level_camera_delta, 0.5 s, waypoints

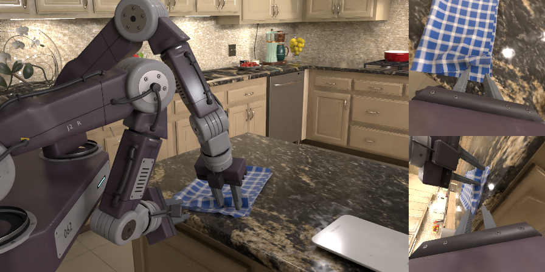R -71 438 848, 38 36 85, 36 79 -49, 26. L 51 442 894, 18 91 38, 90 1 -43, 38. Camera 480, -1 28 96, 100 3 0

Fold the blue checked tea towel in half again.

R500500500 L498520500507500496500
